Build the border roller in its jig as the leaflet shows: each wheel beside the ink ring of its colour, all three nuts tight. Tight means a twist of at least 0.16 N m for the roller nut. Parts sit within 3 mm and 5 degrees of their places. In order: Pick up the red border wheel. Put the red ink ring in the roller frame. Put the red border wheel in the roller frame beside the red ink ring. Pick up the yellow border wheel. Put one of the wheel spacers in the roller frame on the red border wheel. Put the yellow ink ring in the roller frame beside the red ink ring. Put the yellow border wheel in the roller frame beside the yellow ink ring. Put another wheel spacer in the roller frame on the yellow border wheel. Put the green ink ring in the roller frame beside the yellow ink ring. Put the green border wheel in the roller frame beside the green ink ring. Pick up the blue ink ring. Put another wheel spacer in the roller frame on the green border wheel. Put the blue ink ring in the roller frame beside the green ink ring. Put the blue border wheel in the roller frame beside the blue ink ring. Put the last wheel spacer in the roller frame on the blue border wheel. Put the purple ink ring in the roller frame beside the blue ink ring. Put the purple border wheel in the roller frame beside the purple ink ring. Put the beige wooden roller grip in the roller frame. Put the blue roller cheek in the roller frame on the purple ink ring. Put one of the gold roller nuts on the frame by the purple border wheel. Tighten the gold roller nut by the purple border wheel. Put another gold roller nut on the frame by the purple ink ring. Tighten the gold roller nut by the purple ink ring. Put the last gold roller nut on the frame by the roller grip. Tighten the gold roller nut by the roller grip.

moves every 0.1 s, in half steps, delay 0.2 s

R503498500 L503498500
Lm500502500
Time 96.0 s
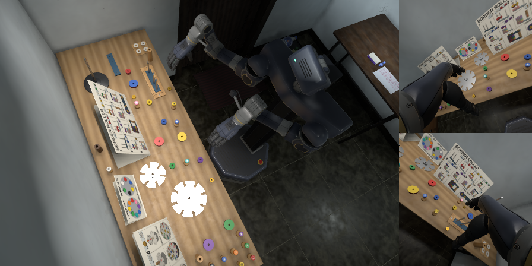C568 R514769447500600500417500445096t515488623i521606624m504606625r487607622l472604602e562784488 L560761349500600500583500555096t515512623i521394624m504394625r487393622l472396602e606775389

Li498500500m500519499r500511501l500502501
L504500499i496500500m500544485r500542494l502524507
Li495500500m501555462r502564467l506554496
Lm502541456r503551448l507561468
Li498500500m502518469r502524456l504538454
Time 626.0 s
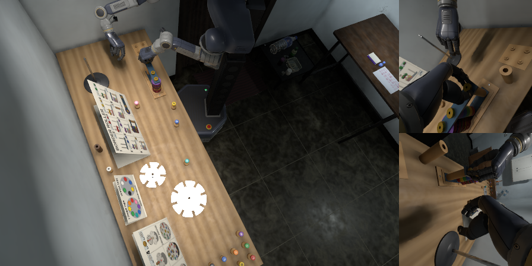C568 R418815485477586455589500455032t515523624i524570625m506571626r490540566l478539560e470755551 L465814480500600500599500486016t516469624i523438625m506437626r490457556l478458551e560796473

L501500499501566499500
L501500499501568499500
L501500499501566499500
L503500497501556499500e448486529
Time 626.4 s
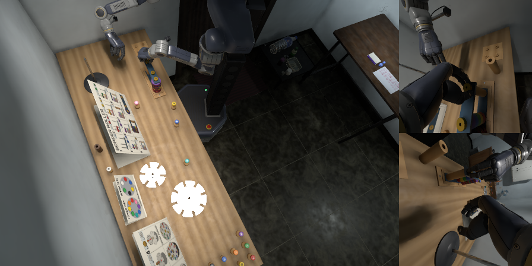C568 R418815485477586455589500455032t515523624i524570625m506571626r490540566l478539560e470755551 L465814480500600500579500439016t516469624i523438625m506437626r490457556l478458551e550799468

L502500496501544499500e456478541
L501498499500524500500t497489497i500503499m500507497
Lt498487496m500508496
Lt497489497m500507497
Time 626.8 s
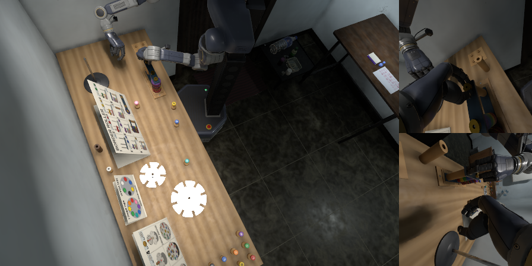C568 R418815485477586455589500455032t515523624i524570625m506571626r490540566l478539560e470755551 L464814480500600500555500417016t516469624i523438625m506437626r490457556l478458551e542797473

Lt498491497i500502499m500506497
Lt498493498i500501499m500505498
L501500499500498500500t500498499i500501500m500502499e497492514
L501498499500492500500t500501500i500499500m500499500e501490521
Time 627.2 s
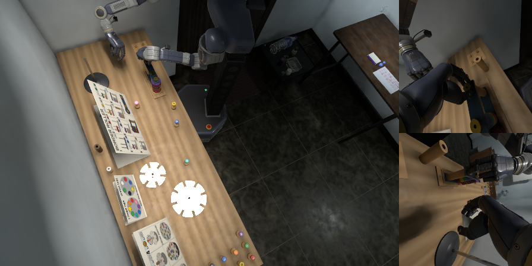C568 R418815485477586455589500455032t515523624i524570625m506571626r490540566l478539560e470755551 L465814480500600500555500416017t515469624i524438625m506436626r490457556l478458551e542797473

L503494500500474500500t500502500i500498500m500498500e519494515
L503490500500452500500t500503500i500497500m500497500
L504488499500426500500t500504500i499496500m500496500
L504488499500404500500t500505500i499495500m500495500r500500503l500501504
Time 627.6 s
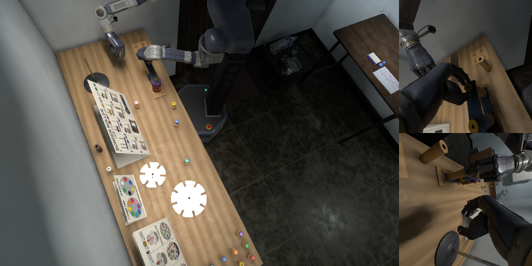C568 R418815485477586455589500455032t515523624i524570625m506571626r490540566l478539560e470755551 L464813480500600500571500429022t515472624i524435625m507434626r490457556l478458551e547795477

L503492500500394500500m500497500r500501504l500501503
L503496503499392499500t500502500r500502507l501502506
L503500503499394499500r500501504l500500503
L501500501497396500500r500499503l500499503e515438557
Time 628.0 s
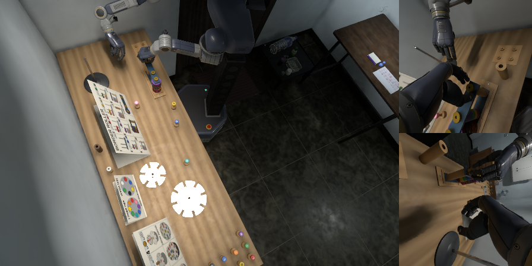C568 R418815485477586455589500455032t515523624i524570625m506571626r490540566l478539560e470755551 L465812480501600501600499500031t515477624i523431625m507430626r490459560l478460554e563786486

L500500500497396500500r500500502l500500502e484452547
L497498500497394500500e453476532
L499496501497392500500e430488524
L499498499497392500500r500500502l501500501e413486523
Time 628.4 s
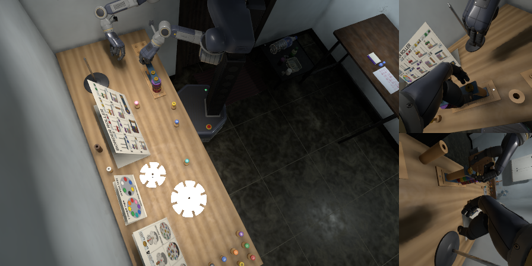C568 R418815485477586455589500455032t515523624i524570625m506571626r490540566l478539560e470755551 L465812480501600501576498564031t515477624i523431625m507430626r490459564l478460558e564777495

L500504497499392499500r500500502l501500501
L500510497500394500500r500501501
L500510497500408500500l500501501
L502508496500430500500
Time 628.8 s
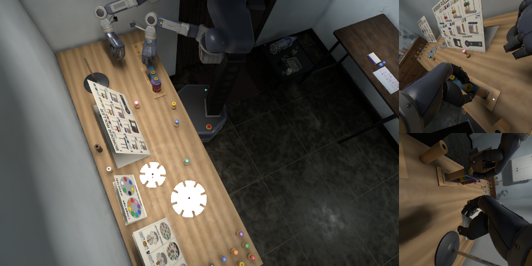C568 R418815485477586455589500455032t515523624i524570625m506571626r490540566l478539560e470755551 L464813481500600500494500600031t515477624i523431625m507430626r490459566l479460559e542769503

L503506497501460499500
L503502497501486499500
hold
hold
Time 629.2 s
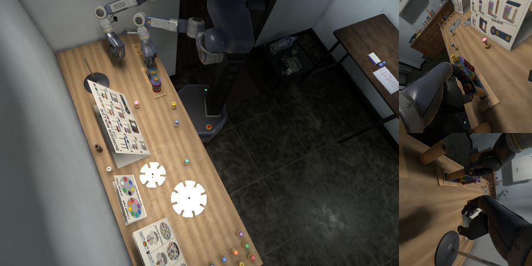C568 R418815485477586455589500455032t515523624i524570625m506571626r490540566l478539560e470755551 L464814480500600500461500592031t515477624i523431625m507430626r490460566l479461560e533764504

hold
hold
L501500499500502500500t500495500i500504501m500506500
L503500500500504500500
L504498499500506500500t500495500i500505500m500506500
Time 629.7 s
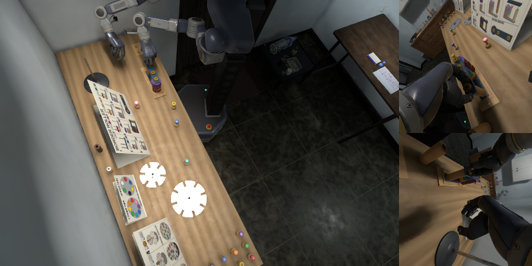C568 R418815485477586455589500455032t515523624i524570625m506571626r490540566l478539560e470755551 L464814480501600500461500592031t515477624i523431625m507430626r490460566l479461560e532764504

L504498499500506500500t500495500i500507499m500501499
L503498500501506501500t500496500i500507499
L501500499501508501500t500496500i500503500
L501500499500518500500t500497499m500504499
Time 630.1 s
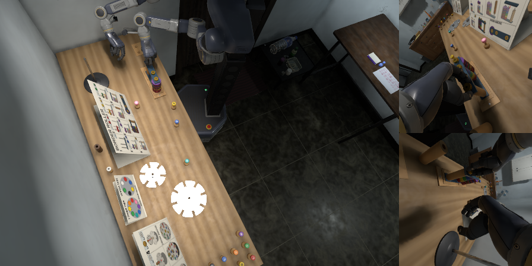C568 R418815485477586455589500455032t515523624i524570625m506571626r490540566l478539560e470755551 L464814480501600500464500593019t515471625i524437626m507435626r490460566l479461560e534765504

L501498499500530500500t500492497i499504498m500506498r500499498l500499498e522520491
L503498500500546500500t501487496i499507498m499508498r500500497l501500497
L503500500500560500500t500489497i499506498m499506499l501499497
L503498500501566501500t500491498m500505499r500500497l501499497
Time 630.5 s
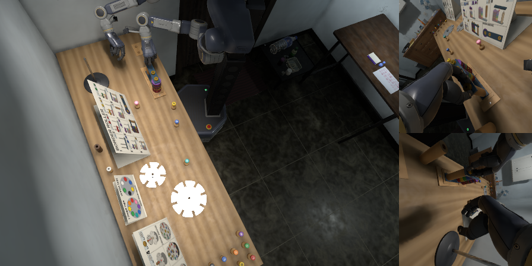C568 R418815485477586455589500455032t515523624i524570625m506571626r490540566l478539560e470755551 L464814480501600501482499598017t516469624i524438625m507436625r490460565l478461559e540769502

L504498499501568501500r500500497
L504500499499568501500t500490497m500506498l500500498
L503500497499568501500t499488496i499506498m500506497r500500497l500500498
L503500497500568500500i499507498l500500498
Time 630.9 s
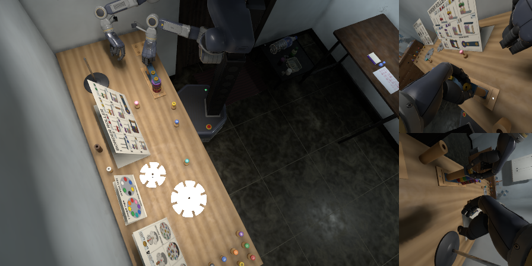C568 R418815485477586455589500455032t515523624i524570625m506571626r490540566l478539560e470755551 L464814481501600501527499596017t516469624i524438625m506436625r490460561l479460555e550775499

L503498497500566500500t497492497i499505498m500503498r500499497l500499498e533538459
L503498497500566500500m500503499l500499498
L501500499500488500500t494491497m500505498
Lt496490497m500505499r499499499l500499499
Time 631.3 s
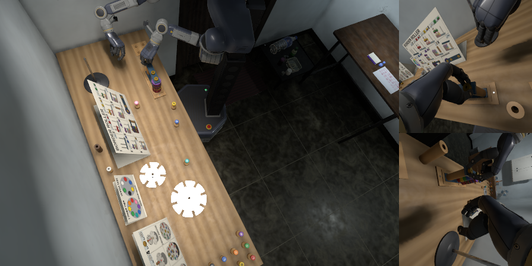C568 R418815485477586455589500455032t515523624i524570625m506571626r490540566l478539560e470755551 L465814481501600500575499566016t519469624i524439625m506437625r491459558l479459553e561785488

hold
Lt501490498m500506498r499499499
hold
Lt501493498i500503499m500505498r500499499
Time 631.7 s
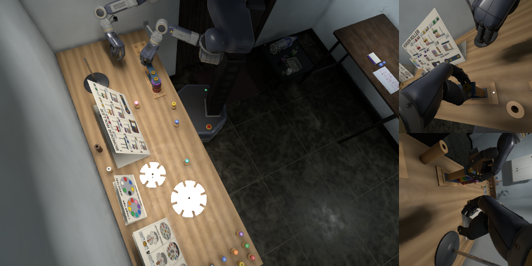C568 R418815485477586455589500455032t515523624i524570625m506571626r490540566l478539560e470755551 L464814481501600500567500574017t513469624i524439625m506436625r490458557l478458551e559782492

L503500497500498500500t500497499i500501500m500502500r501500500
L503500497500496500500t500501499i500499500m500499500r500500501
L501500499500494500500t500502500i500498500m500497500
L501500499500494500500t500503500i500496500m500496500
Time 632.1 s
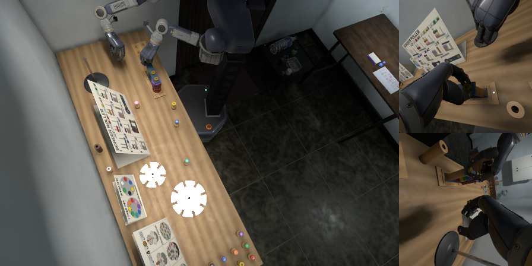C568 R418815485477586455589500455032t515523624i524570625m506571626r490540566l478539560e470755551 L464814481501600500567500575018t514470624i524438625m506436625r490458556l478458551e559782492

L503498500501490501500t500504500i500495500m500495500
L503498500501486501500
L503498500i500497500r500500502l500501501
L503498500500496500500t501502500i500498500r500500504l501503503
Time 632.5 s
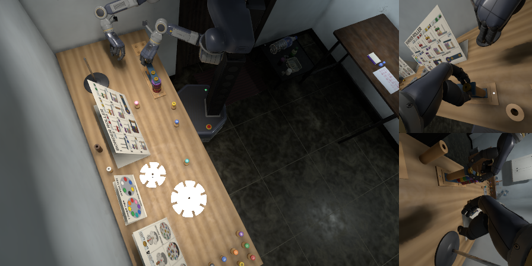C568 R418815485477586455589500455032t515523624i524570625m506571626r490540566l478539560e470755551 L464814481500600500561500579026t514474624i524434625m506431625r490458557l478458551e558780493

Lt501501501i500498501r500501503l500501503
Lr500503504l501501505
Lr500502504l500501504
Lt501500500l501501504
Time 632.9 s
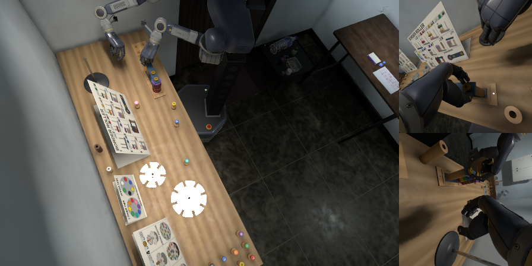C568 R418815485477586455589500455032t515523624i524570625m506571626r490540566l478539560e470755551 L465814481500600500559500581030t514476624i524431625m506430625r490459560l478460554e558780494

Lr500500502l500500502
Lr500500502l500500502
Lt500495500i500506500m500504500r500499502l500500501
L503500497500504500500i500507500m500505500
L504500496500506500500t500495500i500507500m500505500
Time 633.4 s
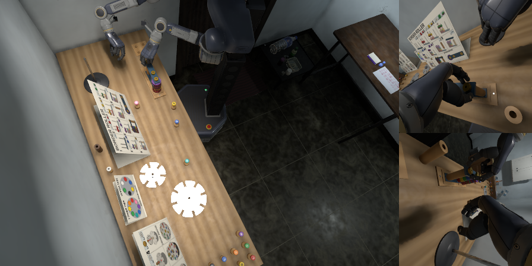C568 R418815485477586455589500455032t515523624i524570625m506571626r490540566l478539560e470755551 L465814481500600500559500581030t515476624i524431626m506430625r490461565l478461559e558780494

L504498496501504501500t500495500i499507500m500505500
L503498497501504501500t500496500i499502499m500505500
L503498497500506500500t500501500m500505500
L504500499500506500500t500493498i499507498m500503499r500500499
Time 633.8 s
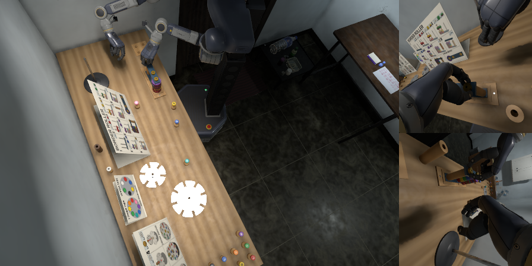C568 R418815485477586455589500455032t515523624i524570625m506571626r490540566l478539560e470755551 L465814480500600501561500579020t515471625i524437626m506435625r490460566l478461560e559781493

L504500499500504500500t501482494i498513497m500507496r500500497l501500498
L503498500500504500500t502476492i498515496m500509495
L503498500500506500500r500500497l501500497
L501498499500506500500r500500497
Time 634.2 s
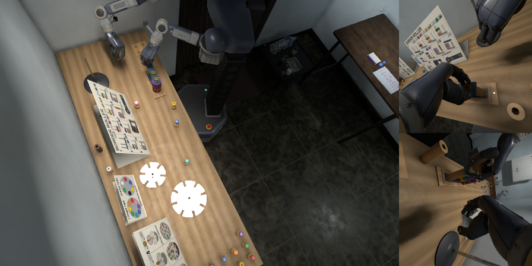C568 R418815485477586455589500455032t515523624i524570625m506571626r490540566l478539560e470755551 L465814480500600500565500576016t515470624i524438626m506438625r490460564l479461558e559781492

L501498499500504500500m499509496r500500497l501500497
L501498499500504500500r500500497
L501500499500508500500t503478492r500500497l500500498
L503500497500512500500l500500498
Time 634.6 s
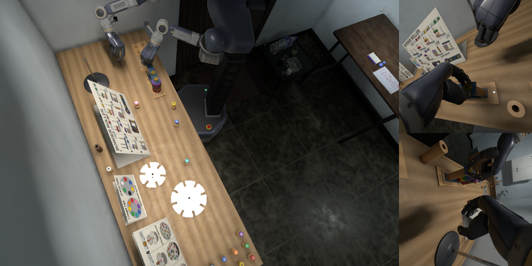C568 R418815485477586455589500455032t515523624i524570625m506571626r490540566l478539560e470755551 L465814481500600500567500574015t515469624i525439626m506438625r490460561l479461555e560782491

L503498497500514500500r500499497l500500498
L501498499500518500500
L501500499501520501500
L503498497501520501500t501479492r500499499l500499499
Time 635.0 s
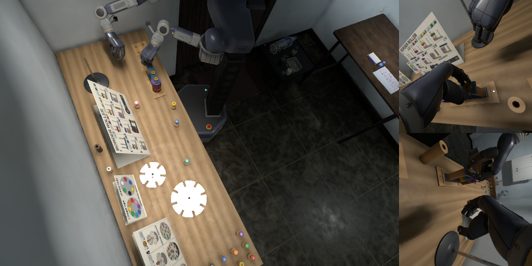C568 R418815485477586455589500455032t515523624i524570625m506571626r490540566l478539560e470755551 L465814480500600500573500568015t516469624i525439626m505438625r490460558l479461553e561783490

L503498500500522500500t500476491i497515495m500510496
L501500499500522500500t499473489i497517493m500511495r499499499e502514482
L501498499500520500500t499471488i496518493m500512495r499499499l500499499
L501498499500520500500t499471487m501511495
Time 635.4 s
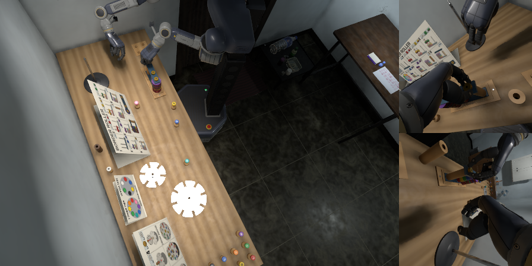C568 R418815485477586455589500455032t515523624i524570625m506571626r490540566l478539560e470755551 L465814480500600500584500554014t518468624i525439626m505439624r490459557l479460552e563786486

L501498499500516500500r500498499l500499499
L501498499500510500500t498471487
L503498500500508500500
L503498500501508501500t496471488
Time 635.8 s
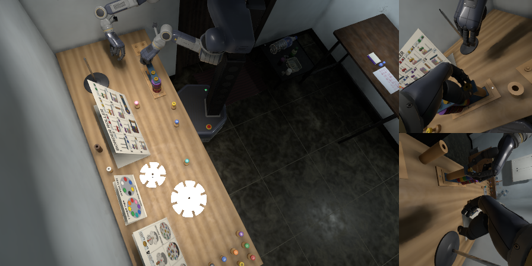C568 R418815485477586455589500455032t515523624i524570625m506571626r490540566l478539560e470755551 L465814480500600500590499543013t519468624i524439626m505440624r490457556l478459551e563788484

L500498500501508501500
L500498500500508500500
L503498500500508500500t495471487
L503498500500508500500
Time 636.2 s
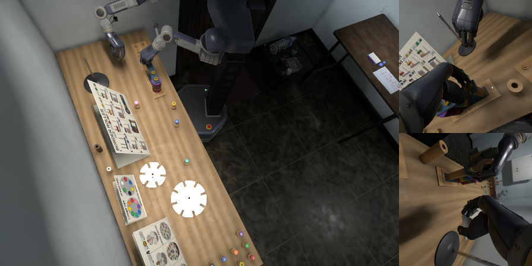C568 R418815485477586455589500455032t515523624i524570625m506571626r490540566l478539560e470755551 L465814480500600501592500538013t519468624i524439626m505440624r490457555l478458550e564789482

L500498500500508500500
L500498500500506500500t494471487
L501498501500508500500
L501498501500508500500
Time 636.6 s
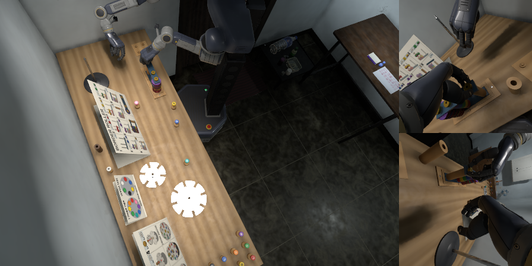C568 R418815485477586455589500455032t515523624i524570625m506571626r490540566l478539560e470755551 L465814480500600501594500533013t519468624i524439626m505440624r490457555l478458550e564789482

L500498500500508500500t493471487
L501500499500498500500
L503500500
L503500500500500500500
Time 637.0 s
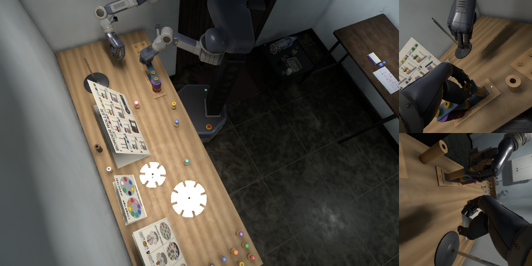C568 R418815485477586455589500455032t515523624i524570625m506571626r490540566l478539560e470755551 L465814480500600500595500530013t518468624i524439626m505439624r490457555l478458550e564789481

hold
hold
Lt496479493i498513496m500507497
Lt498494498i499504499m500502499
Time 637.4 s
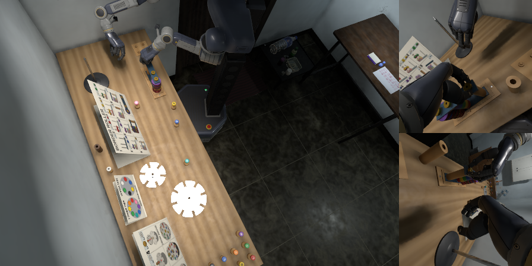C568 R418815485477586455589500455032t515523624i524570625m506571626r490540566l478539560e470755551 L465814480500600501595500532014t517468624i524439626m505439624r490457555l478458550e564789481

Lt500501500i500499500m500499500
Lt500502500i499497500m500497500
Lt500503500i499497500m500496500
Lt499503500i500495500m500496500
Lt499507499i500492499m501492500r500501502l500501501
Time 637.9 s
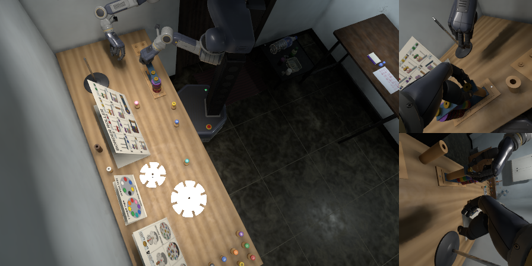C568 R418815485477586455589500455032t515523624i524570625m506571626r490540566l478539560e470755551 L465814480500600500595500531020t517471624i524436626m505436625r490457555l478458550e564789481

Lt498505500i500494499m501495500r500502506l501502505
Lt499503500r500502504l500501504
Lr500502507l501501506
Li500501500
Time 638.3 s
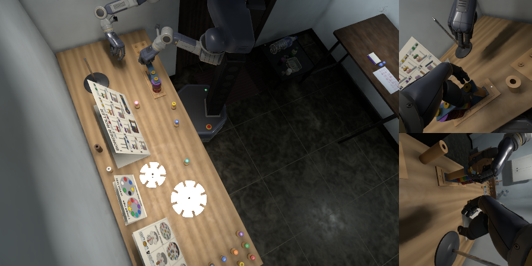C568 R418815485477586455589500455032t515523624i524570625m506571626r490540566l478539560e470755551 L465814480500600500595500531032t516477624i524429625m506430625r490459560l478460554e564789481

Lt499499500m500500501r500501505l501501504
Lr500500502l500500502
hold
L503494500
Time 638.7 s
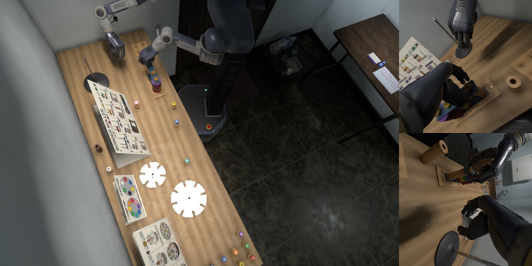C568 R418815485477586455589500455032t515523624i524570625m506571626r490540566l478539560e470755551 L465814480500600500595500531031t515476624i524430625m506430626r490460566l479461559e564789481

L503480500
L503466497
L503466486
L502468473
L502460455
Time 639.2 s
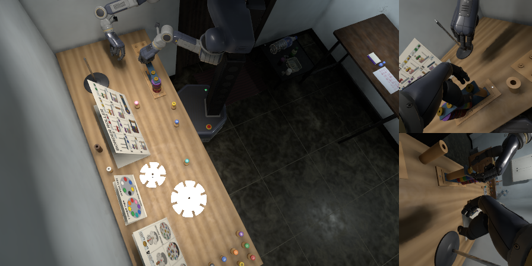C568 R418815485477586455589500455032t515523624i524570625m506571626r490540566l478539560e470755551 L465809480500600500595500531031t515476624i524430625m506430626r490460566l478461559e562788484

L500450438
L499446431
L500446429
L500448429
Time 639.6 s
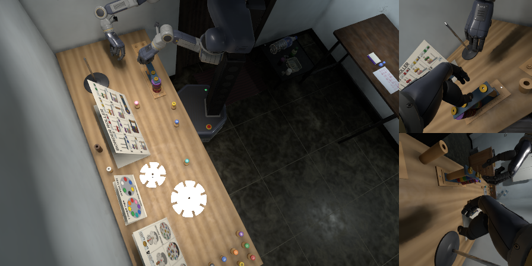C568 R418815485477586455589500455032t515523624i524570625m506571626r490540566l478539560e470755551 L465801471500600501595500531031t515476624i524430625m506430626r490460566l478461559e558786487

L500454432e429482517
L502464446
L501476463
L502488482
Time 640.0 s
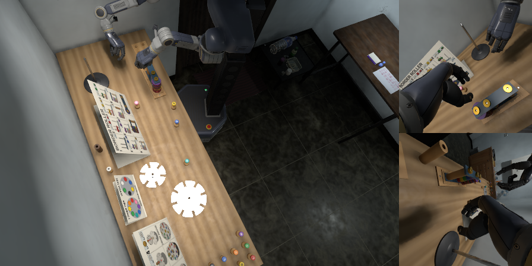C568 R418815485477586455589500455032t515523624i524570625m506571626r490540566l478539560e470754551 L464789454500600501595499531031t515476624i524430625m506430626r490460566l478461559e542782493

L503496494
hold
hold
hold
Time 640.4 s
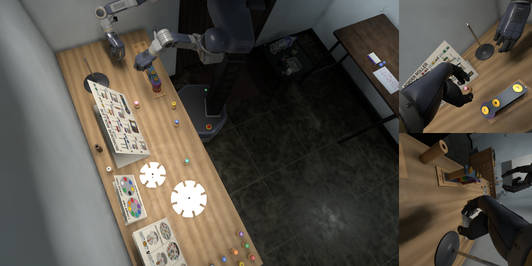C568 R418815485477586455589500455032t515523624i524570625m506571626r490540566l478539560e470755551 L464787450500600501595499531031t515476624i524430625m506430626r490460566l478461559e539781493

hold
hold
hold
hold
